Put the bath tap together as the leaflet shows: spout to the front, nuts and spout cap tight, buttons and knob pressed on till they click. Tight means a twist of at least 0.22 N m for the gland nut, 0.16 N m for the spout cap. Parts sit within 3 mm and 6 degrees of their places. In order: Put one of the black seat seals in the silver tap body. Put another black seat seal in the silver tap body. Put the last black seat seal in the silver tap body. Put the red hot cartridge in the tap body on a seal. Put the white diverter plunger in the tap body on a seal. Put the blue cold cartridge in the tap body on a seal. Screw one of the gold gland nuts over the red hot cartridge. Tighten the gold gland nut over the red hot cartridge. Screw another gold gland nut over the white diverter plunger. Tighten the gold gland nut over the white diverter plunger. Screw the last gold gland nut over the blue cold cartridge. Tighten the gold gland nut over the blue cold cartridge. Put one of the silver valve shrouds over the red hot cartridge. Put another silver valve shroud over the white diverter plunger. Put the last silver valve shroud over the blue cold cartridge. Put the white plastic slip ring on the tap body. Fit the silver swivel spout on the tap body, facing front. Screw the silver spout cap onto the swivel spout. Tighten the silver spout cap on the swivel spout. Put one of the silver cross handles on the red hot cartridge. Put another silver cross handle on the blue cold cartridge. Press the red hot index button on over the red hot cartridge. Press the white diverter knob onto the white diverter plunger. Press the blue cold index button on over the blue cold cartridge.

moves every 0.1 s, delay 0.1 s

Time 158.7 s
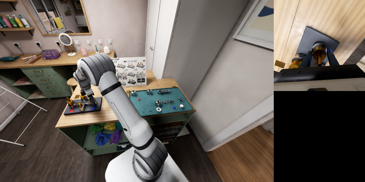C542 R409646382500600500571500430046e468543326 E469543

R500500500500447500500
R501499500499447500500
R500499500499447500500
R500500500500446501500
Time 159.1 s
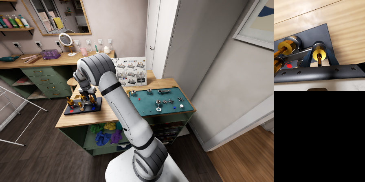C542 R409646382500600500600500502046e468543326 E469543

R500500500500446501500
R501500500500447500500
R500500500499447500500
R500500499499447500500
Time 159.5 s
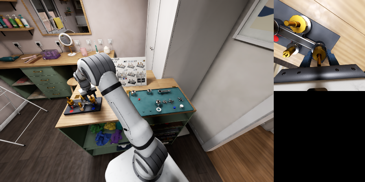C542 R409646383500600500567500574046e468543325 E469543

R500499500500447500500
R500499500500446500500
R500500500500446500500
R500500500500447500500
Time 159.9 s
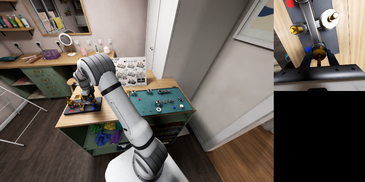C542 R409646382500600500493500600046e468543326 E469543

R500500500499447500500
R500499500499446501500
R500500500500446501500
R501500499500447500500
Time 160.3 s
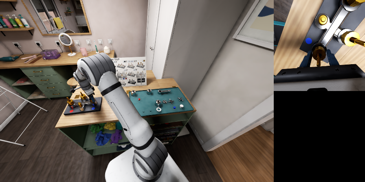C542 R409646383500600500417500556046e468543325 E469543

R500500499500447500500
R500500500499459500500
R500499500500480500500
hold
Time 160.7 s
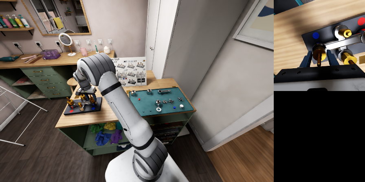C542 R409646382500600500400500502046e468543325 E469543

hold
R500500500500500500484
hold
hold
hold
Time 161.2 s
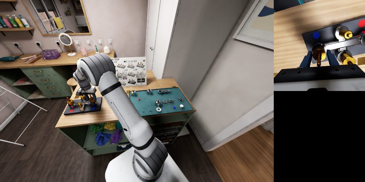C542 R409646382500600500400500501040e468543325 E469543

hold
hold
R500500500500512500500
R500500500500534500500
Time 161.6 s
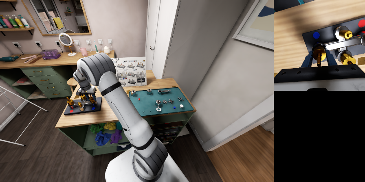C542 R409646382500600500400500508039e468543325 E469543

R500500500500549500500
R500500500500553500500
R500500500501553500500
R500500500501553500500
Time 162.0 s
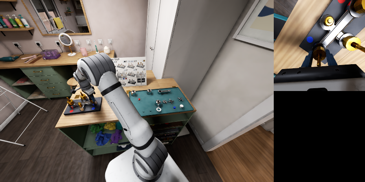C542 R408646382500600500427500568039e468543326 E469543

R500500500501554499500
R500500500501554499500
R500500500501553499500
R500500500501553500500
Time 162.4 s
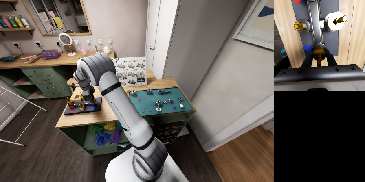C542 R408646382500600500498500600039e468543326 E469543

R500500500501554500500
R500500500501554499500
R500500500501554499500
R500500500501553499500
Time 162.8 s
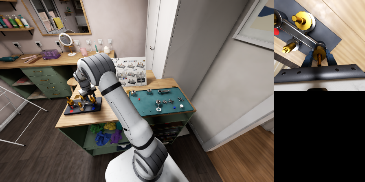C542 R408646382499600500578501563039e468543326 E469543

R500500500501553499500
R500500500501554499500
R501500500501554498500
R501500500501553498500
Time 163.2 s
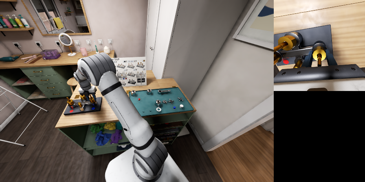C542 R408646382499600500599501487039e468543326 E469543

R501500500500553498500
R501500500500554498500
R500500500500554498500
R500500500500553498500
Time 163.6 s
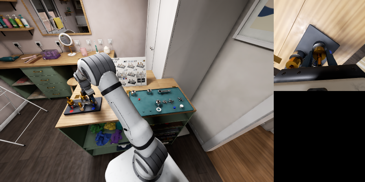C542 R408646382499600500559501420039e468543325 E469543

R500500500500553499500
R500500500500554499500
R500500500500554499500
R500500500500554499500
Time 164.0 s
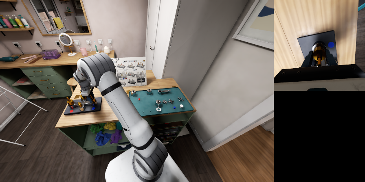C542 R408646382500600500483500401039e468543326 E469543

R500500500500542499500
R500500500500520499500
hold
hold
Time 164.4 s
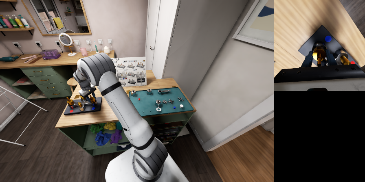C542 R408646382500600500448500415039e468543326 E469543

R500500500500500500514
R500500500500500500507
hold
hold
R500500500500496500500
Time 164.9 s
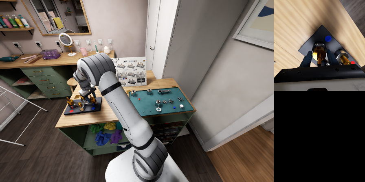C542 R408646382500600500448500415046e468543326 E469543

R501500500500477500500
R501499500499458500500
R500499500499449500500
R500500500500447500500
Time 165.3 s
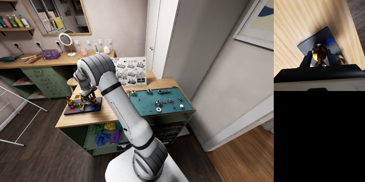C542 R409646382500600500488500401046e468543326 E469543

R500500500500446500500
R500499500499446500500
R500500500499447501500
R500500500499447501500
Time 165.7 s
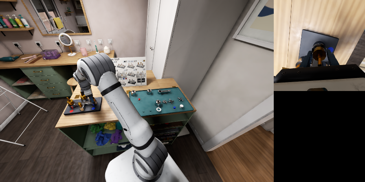C542 R409646383501600500555500417046e467543326 E469543

R500500500500447500500
R500500500500447500500
R500500499499446500500
R500499500499446500500
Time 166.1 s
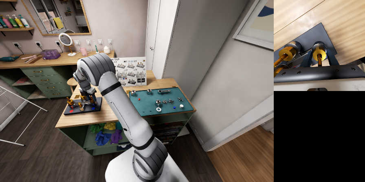C542 R409646383500600500600500492046e468543326 E469543

R500500500500447501500
R500500500500447501500
R501499500499447500500
R500499500499447500500
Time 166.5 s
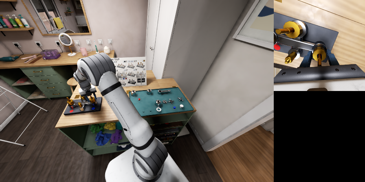C542 R408646383500600500575500566046e468543326 E469543

R500500500500446500500
R500500500500446500500
R500500499500447500500
R500500500500447500500
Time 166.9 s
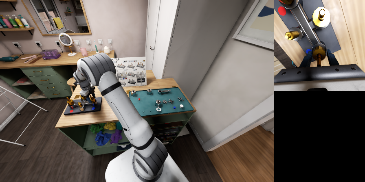C542 R409646383500600500514500599046e468543326 E469543

R500500500499446500500
R500500500499446500500
R500500500500447501500
R501499499500447501500
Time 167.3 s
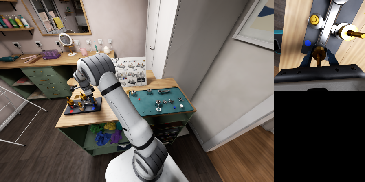C542 R409646382500600500431500572046e468543326 E469543

R501499499499447500500
R500500500499450500500
R499500501500469500500
R500499500500489500500
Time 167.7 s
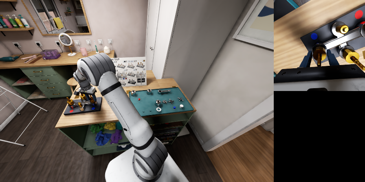C542 R409646382500600500401500512046e468543326 E469543

hold
R500500500500500501484
hold
hold
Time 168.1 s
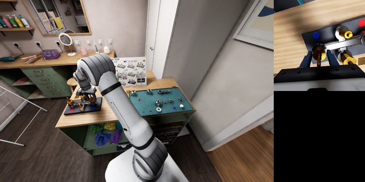C542 R408646382500600500400500502046e468543326 E469543

hold
hold
hold
R500500500500504500500
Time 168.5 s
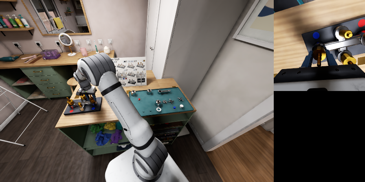C542 R409646382499600500400499502039e468543326 E469543

R500500500500521499500
R500500500500539499500
R500500500501547499500
R500500500501548499500
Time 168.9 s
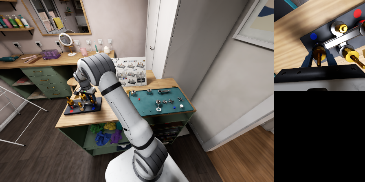C542 R408646382499600500405499532039e468543326 E469543

R500500500500548499500
R500500500500549499500
R500500500500549499500
R500500500500548499500
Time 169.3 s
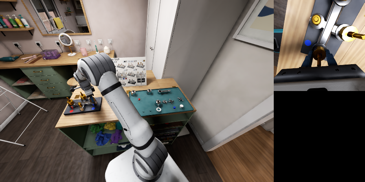C542 R408646382499600500459499591039e468543326 E469543

R500500500500548499500
R500500500500549499500
R500500500500549499500
R500500500500548499500
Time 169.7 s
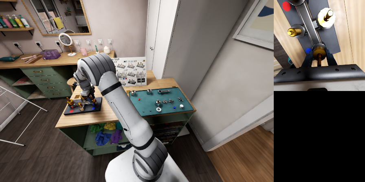C542 R408646382499600500531500595039e468543326 E469543

R500500500500548499500
R500500500500549499500
R500500500500549499500
R500500500500545499500
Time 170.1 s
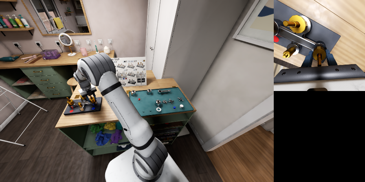C542 R408646382499600500586501551039e468543326 E469543

R500500500500528499500
R500500500500511499500
hold
hold
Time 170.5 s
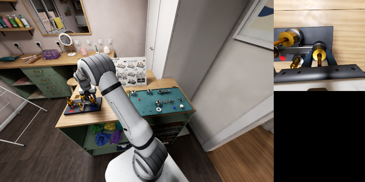C542 R408646382499600500598501520039e468543326 E469543

R500500500500501499514
R500500500500501499513
hold
hold
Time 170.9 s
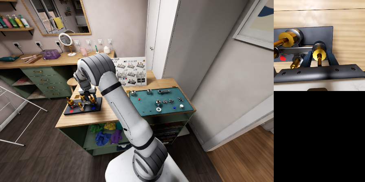C542 R408646382500600500598500519052e468543326 E469543

hold
hold
R500484500
R502468501
R510457503
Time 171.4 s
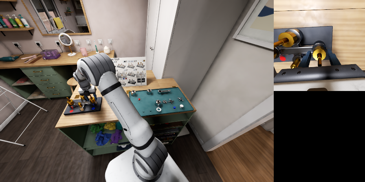C542 R409644382500600500598500519052e468543325 E469543

R519458507500501500510
R533474514
R546493518
R552505520
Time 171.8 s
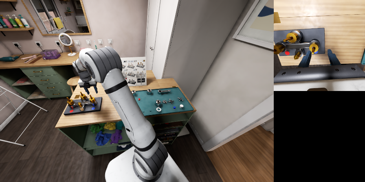C542 R420628387500600500598500518057e479535323 E469543

R552509520
R551510520500501500500
R551511520
R551511519
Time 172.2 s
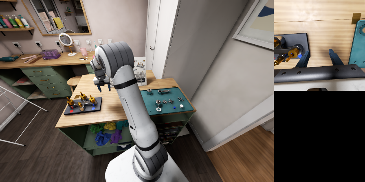C542 R442632396499600500599501517062e488533325 E469543

R551510519
R551510520
R551510521500501499500
R551511520
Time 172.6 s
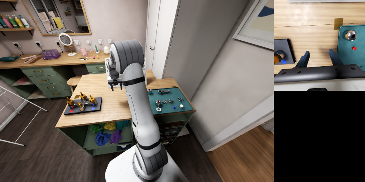C542 R465637404500600500599500517062e497534330 E469543

R551510519500501500500
R548510518
R542510517
R530513512
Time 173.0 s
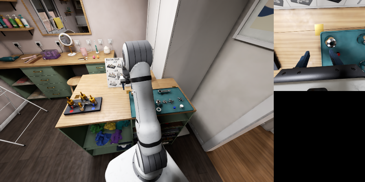C542 R486641413499600499599501516062e504536335 E469543

R519517507
R509516503
R503511501
R501505500
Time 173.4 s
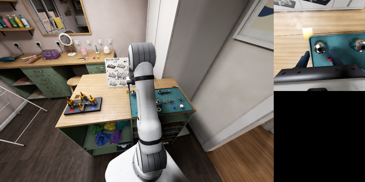C542 R493648415500600499599500516062e506538339 E469543

hold
R500500500
hold
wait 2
R500512500
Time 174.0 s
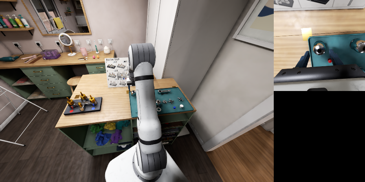C542 R494649416500600500599500516062e506538339 E469543

R500525500
R500528500
R500521500
R500511499
